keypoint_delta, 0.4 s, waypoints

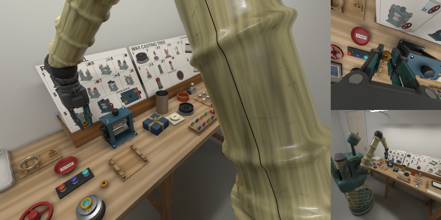R -326 397 478, 0 100 0, 71 0 71, 22. Base. Head -26 35. Camera 567, 0 58 81, 100 0 0

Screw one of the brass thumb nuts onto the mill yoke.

R499482501509499504498499493 B500500499 E500500
